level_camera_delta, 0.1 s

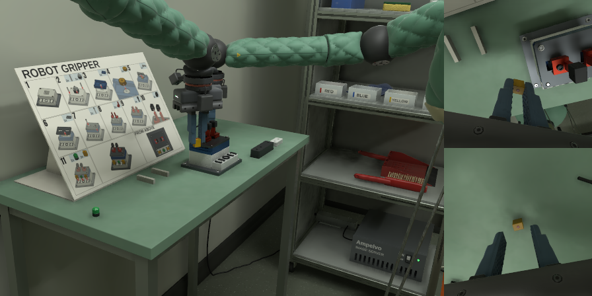R -18 370 1371, 0 100 0, -6 0 100, 36. L -48 329 1057, 0 100 0, 85 0 52, 15. Base. Camera 1224, 1 32 95, 100 -4 0

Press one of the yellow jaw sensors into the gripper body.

R500501500 L540495518500465500486 B500500500
